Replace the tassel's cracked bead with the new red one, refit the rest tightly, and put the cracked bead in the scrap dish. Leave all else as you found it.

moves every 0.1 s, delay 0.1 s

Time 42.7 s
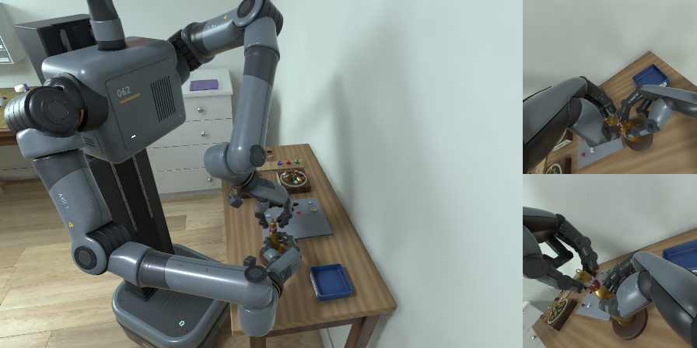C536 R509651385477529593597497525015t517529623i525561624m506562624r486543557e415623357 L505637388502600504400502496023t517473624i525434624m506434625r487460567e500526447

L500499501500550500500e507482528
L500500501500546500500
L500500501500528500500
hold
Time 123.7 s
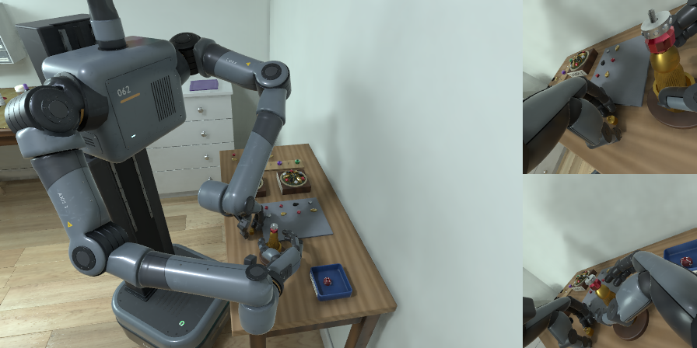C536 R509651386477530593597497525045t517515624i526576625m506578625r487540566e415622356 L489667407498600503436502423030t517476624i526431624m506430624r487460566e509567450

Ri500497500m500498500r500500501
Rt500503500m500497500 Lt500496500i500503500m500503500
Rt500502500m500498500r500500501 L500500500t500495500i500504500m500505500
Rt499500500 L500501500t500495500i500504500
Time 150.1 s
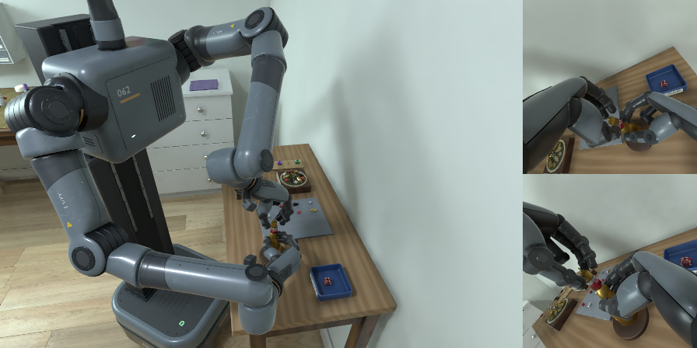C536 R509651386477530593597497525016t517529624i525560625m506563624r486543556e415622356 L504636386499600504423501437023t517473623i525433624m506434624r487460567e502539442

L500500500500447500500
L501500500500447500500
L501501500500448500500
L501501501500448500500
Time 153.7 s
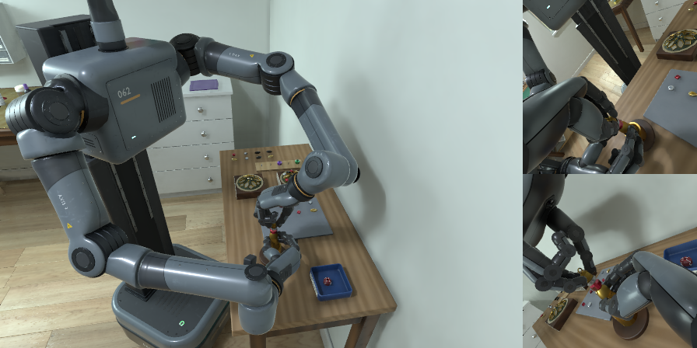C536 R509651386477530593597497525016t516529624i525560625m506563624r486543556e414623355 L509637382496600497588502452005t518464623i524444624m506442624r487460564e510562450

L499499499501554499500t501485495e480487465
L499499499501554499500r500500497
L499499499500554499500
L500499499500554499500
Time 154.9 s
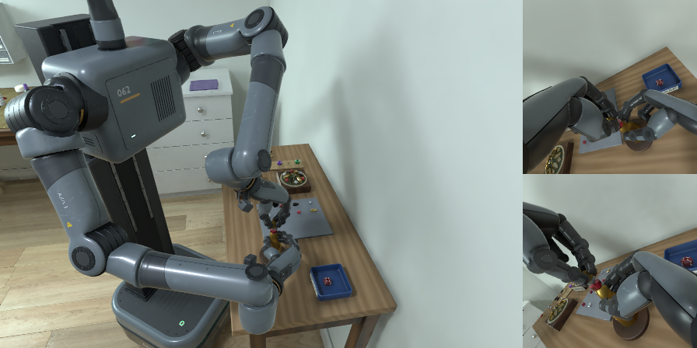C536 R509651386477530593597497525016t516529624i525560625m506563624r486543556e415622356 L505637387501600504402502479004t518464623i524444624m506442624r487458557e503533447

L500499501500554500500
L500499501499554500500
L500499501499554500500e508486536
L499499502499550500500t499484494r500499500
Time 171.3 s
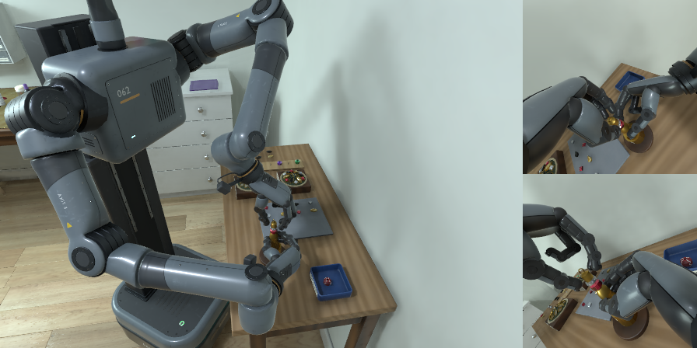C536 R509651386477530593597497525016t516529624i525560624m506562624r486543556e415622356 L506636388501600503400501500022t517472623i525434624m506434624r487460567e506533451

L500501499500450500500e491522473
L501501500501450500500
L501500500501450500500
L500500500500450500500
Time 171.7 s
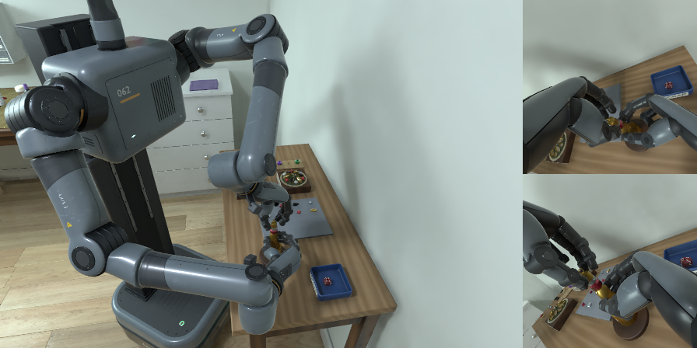C536 R509651386477530593597497525016t516529624i525560624m506562624r486543556e415622356 L505636386499600504428502430022t517472623i525434624m506434624r487460567e502543441

L500501500500451500500
L501501501500451500500
L501501501500450500500
L501500500500451500500
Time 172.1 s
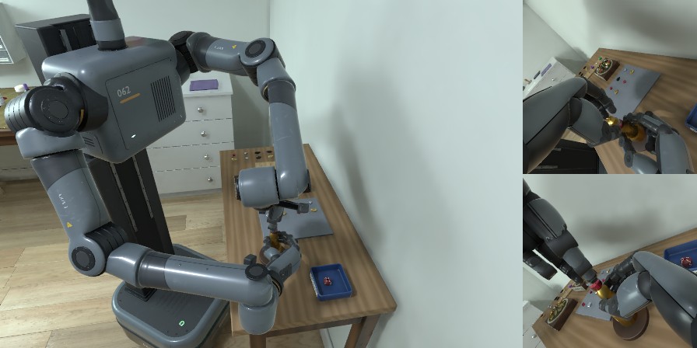C536 R509651386477530593597497525016t516529624i525560624m506562624r486543556e415622356 L505636383497600502497502400022t517472623i525434624m506434624r487460567e502555439

L501500501500451500500
L501500501499451500500
L501501501499450500500
L501501501500450500500
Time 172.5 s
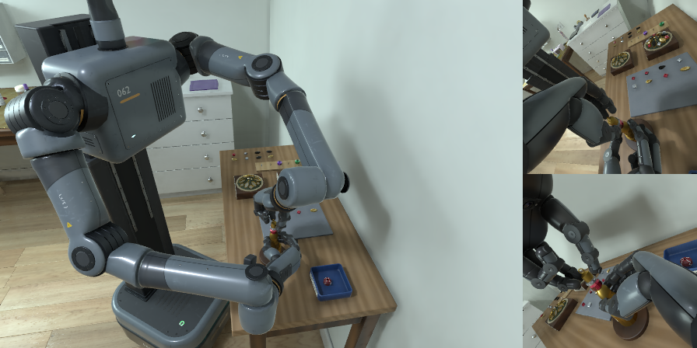C536 R509651386477530593597497525016t516529624i525560624m506562624r486543556e415622356 L508636381497600499566501425022t517472623i525434624m506434624r487460567e506562445

L501500501500451500500
L500500501499450500500e520499543
L500500501499450500500
L500500501499462501500
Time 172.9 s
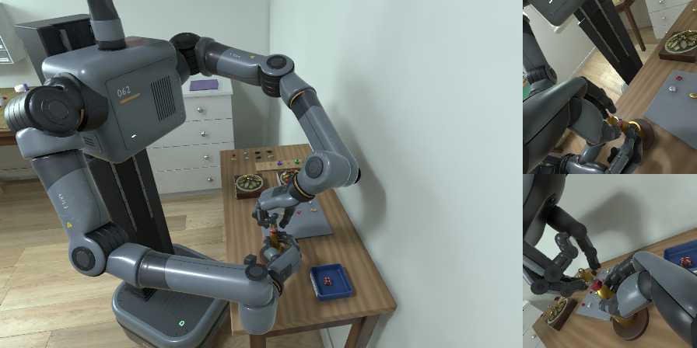C536 R509651386477530593597497525016t516529624i525560624m506562624r486543556e415622356 L510637382499600497600501492022t517472623i525434624m506434624r487460567e514563462

L500500500499482501500
hold
hold
hold
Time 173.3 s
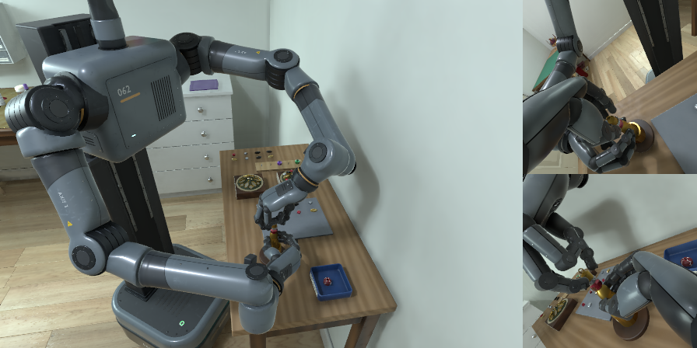C536 R509651386477530593597497525016t516529624i525560624m506562624r486543556e415622356 L511637383498600497598502518022t517472623i525434624m506434624r487460567e516563467

L500500501499502500500t500496500i500504500m500505500
L500500501500504500500
Lt500496500i500504500m500505500
L500500499500501499500t500496500i500505500m500505500
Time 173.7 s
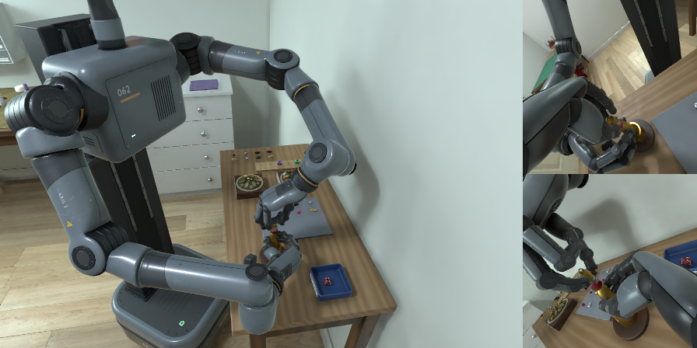C536 R509651386477530593597497525016t516529624i525560624m506562624r486543556e415622356 L511637383498600497599502514015t517469623i525437625m506438625r487460567e516563466

Lt500496500m500505500
Lt500496500i500505500m500505500
Lt500501500i500505500m500500499
L500500500500503500500t500492498i500504499m500504498r500500499
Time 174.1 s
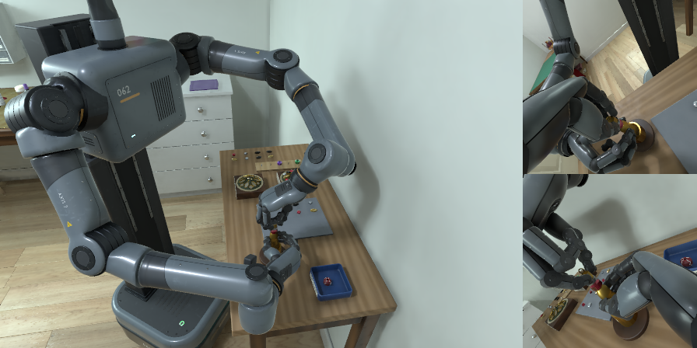C536 R509651386477530593597497525016t516529624i525560624m506562624r486543556e415622356 L511637383499600496599501514008t517466624i525441625m506442625r487460567e516563466

L500500500500519500500t502482493i499508496m500508495r500500497
L500500500500535500500t502481493m500509496
L500500498500542500500i499508496r500500497
L500499498501544500500t502481493i499510496m500509496r500500497
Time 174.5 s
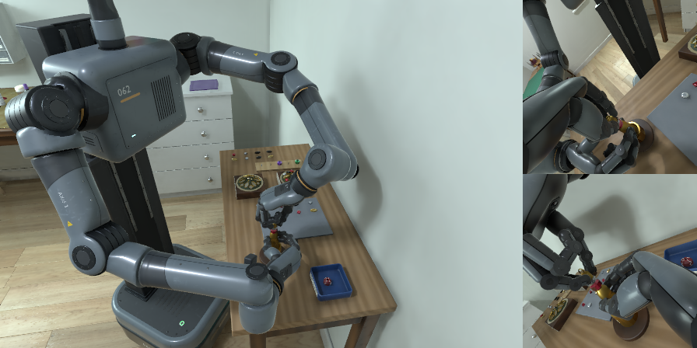C536 R509651386477530593597497525016t516529624i525560624m506562624r486543556e415622356 L510637382498600496598502479005t517464623i525442624m506443624r487460564e512564455

Rt502533487 L500499500501544500500t502479492i499511496m500510496r500500497
L500499500500544500500t502478491i499512496m500511495r500500497
L500499500500544499500r500500497
L499499500500542499500m500510495
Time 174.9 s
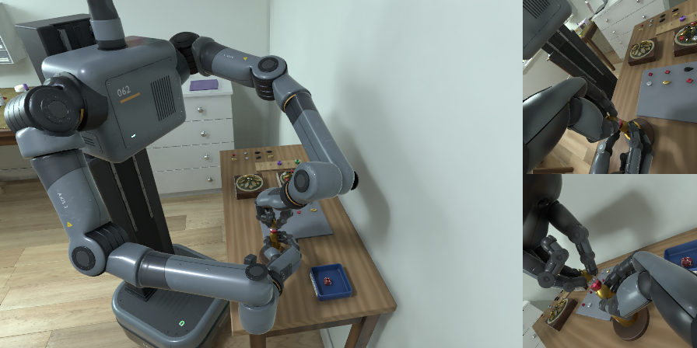C536 R509651386477530593597497525016t516529624i525560624m506562624r486543556e415622356 L508637382495600498563502423004t517464623i524442624m506444624r487460560e505561443

L499499500501537499500r500499497
L500499500501532499500
L500499500500530500500
L500499499500529500500r500499499
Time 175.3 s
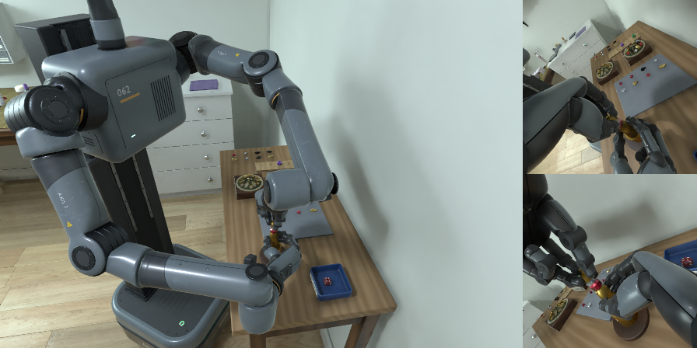C536 R509651386477530593597497525016t516529624i525560625m506562624r486543556e415622356 L506637383496600501514502401004t518464623i524442624m506444624r487459557e502556439

L500499499500529499500
L500499500500529499500
L500499500500529500500
L500499500500529500500
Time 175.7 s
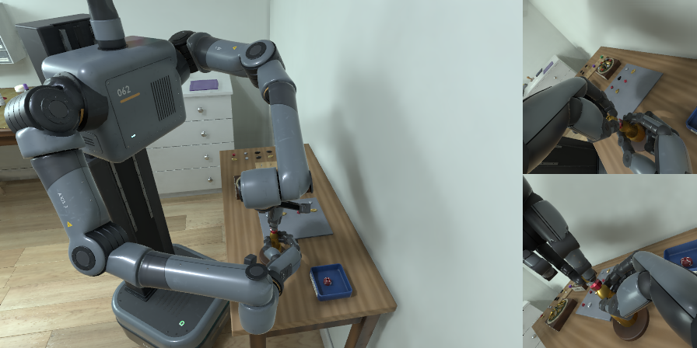C536 R509651386477530593597497525016t517529624i525560625m506562624r486543556e415622356 L505637384497600503470502405004t518464623i524442624m506445624r487458557e502549439

L500499500500529500500
L500499500500529500500
L500499500499529500500t499478490m500508496r500499500
L500499500499529500500e502481509
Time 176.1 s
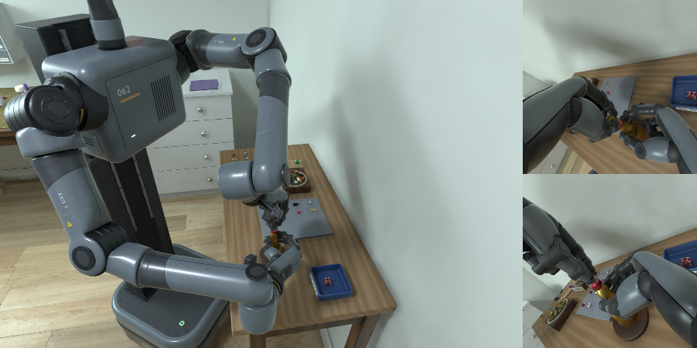C536 R509651386477530593597497525016t517529624i525560625m506562624r486543556e415622356 L504637385499600504431502427004t520464623i525442625m506445623r487458557e503543442

L499499500500529500500
L499499500500527500500t498479491i499514494
L500499500500517500500
hold
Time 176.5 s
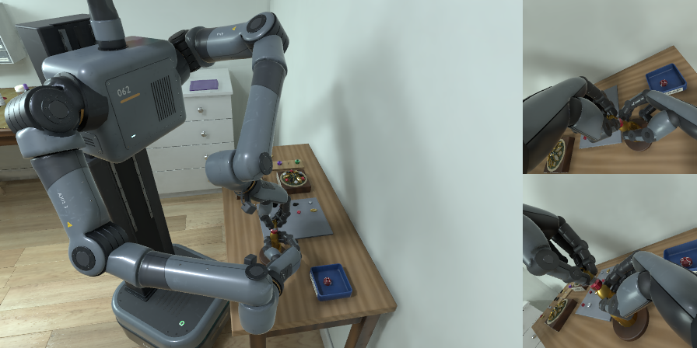C536 R509651386477530593597497525016t517529624i525560625m506562624r486543556e415622356 L504637387500600504408502461003t520462622i525441625m506446623r486457557e504537446

Lt498480491i499515494m500506497
hold
hold
hold
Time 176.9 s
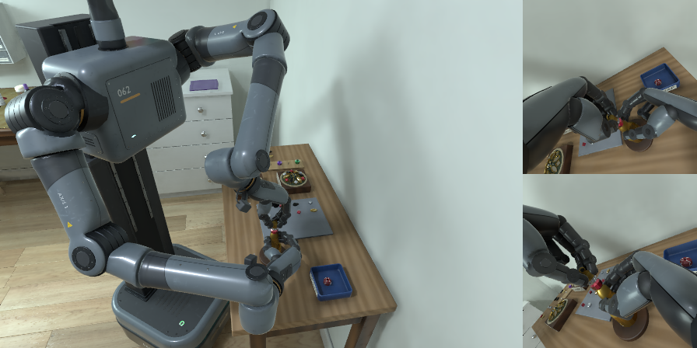C536 R509651386477530593597497525016t517529624i525560625m506562624r486543556e415622356 L505637387501600504407502462003t516463622i525440625m506447623r486457557e504537446

L500498501
hold
hold
L500497500500511500500t504480492i499516494m500504498
L500497500500521500500
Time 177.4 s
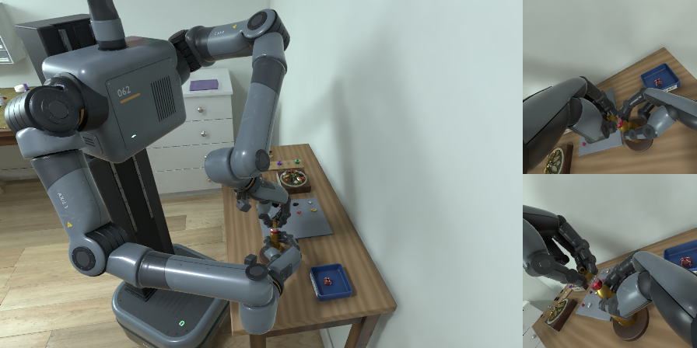C536 R509651386477530593597497525016t517529624i525560625m506562624r486543556e415622356 L505637387501600504407502464002t514462622i525440625m506447623r486457557e504536447

L500498501500524500500
L500498501500524500500
L500498500500524500500
L500498500500523500500i499517493m500502499
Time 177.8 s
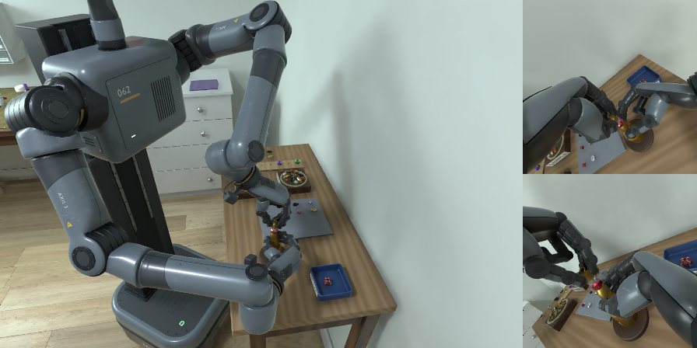C536 R509651386477530593597497525016t517529624i525560624m506562624r486543556e415622356 L505637388502600504400502500002t517462622i525440625m506448622r486457557e506531452

L500498501500514500500
Lt501482493m500499500
L500498500500501501500t502480491i499518492m500500501
hold
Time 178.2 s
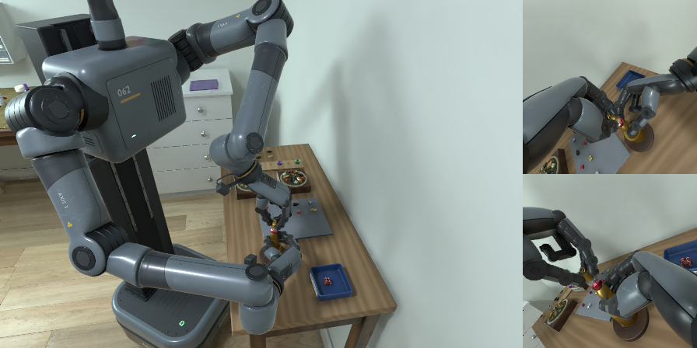C536 R509651386477530593597497525016t517529624i525560624m506562624r486543556e415622356 L506637389503600504402502517002t517462622i525439625m506449622r486457557e507530455

Lt502478491i498520492m500502500
Rt501525492i499488496m500487495 Lt501484494i499515494m500501499
Rt500509498i500496499m500496499 Lt500495499i500505499
Rt500499500i500501500m500501500 Lt500501500i500499500m500499500
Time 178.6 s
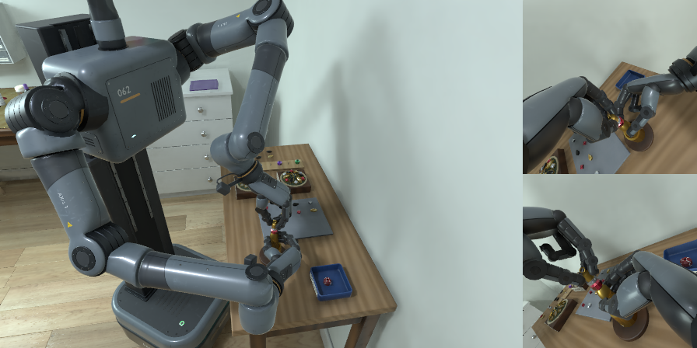C536 R509651386477530593597497525017t517528624i525560625m506562624r486543556e415622356 L506637389502600504402501517002t517463622i525439625m506449622r486457557e507530455

Rt500499500i500501500m500501500 Lt500501500m500498501
Rt500498500i500502500m500502500 L500499500t500501499i500499499m500497500
Rt499498500i500502500m500502500 Lt500502499i500498499m500496500
Rt499495500i501507500m500506500r500499502 Lt501506500i500495500m500490501r500501502
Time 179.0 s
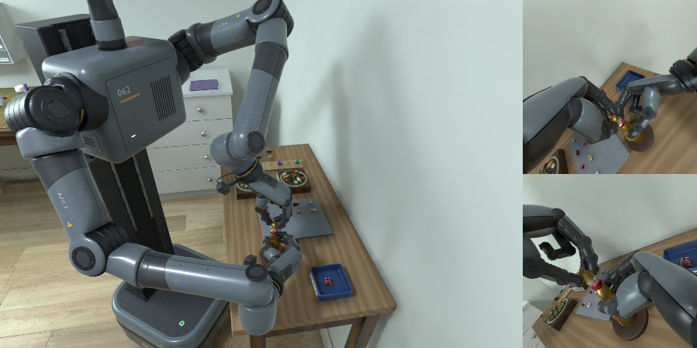C536 R509651386477530593597497525022t517526624i525563625m506565624r486543556e415622356 L506636389502600504402501518007t516465622i525436625m506447622r486457557e507530455

Rt499490499i501512500m500512500r500499505 Lt501514501i501489500m500481502r500501505
Rt500488499i501516500m500516500r500499505 Lt500515501i501488500m500481502r500501505
Rt500488499i501515500m500514500r500499505 Lt500511501i501493500r500501505
Rm500507500r500499505 Lr500501505
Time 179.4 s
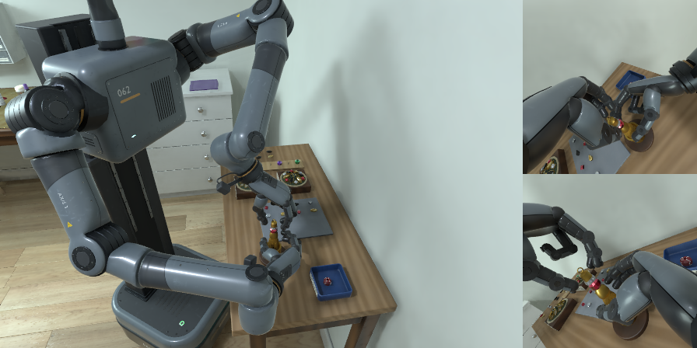C536 R509652386477530593597497525049t517514623i526578625m506580624r487542562e415622356 L506636389502600504402501518037t517479623i526425625m506427625r487458562e507530455

Rt500496500m500503500r500499504 Lm500498500r500501504
Rr500499503 Lr500501503
Rr500499502
R500499498 L500498500
R503495490 L500486500r500500501
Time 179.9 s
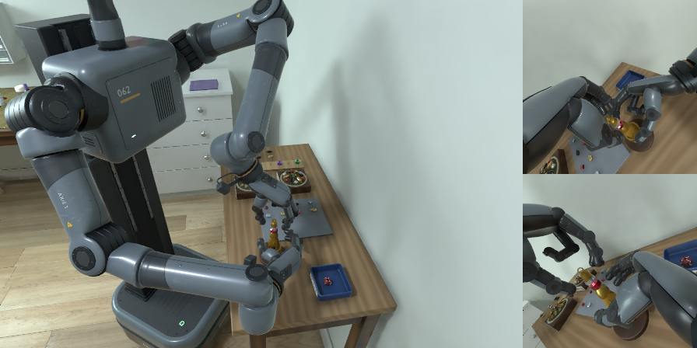C536 R509651386477530593597497525056t517510623i527583625m506583624r487540566e415622356 L506636389502600504402501518040t517481623i526425625m506425625r487460566e507530455

R506490480 L499473500499498500500
R508485473 L495468502500492500500
R509482469 L491470505500485500500
R508480471 L490477505500482500500
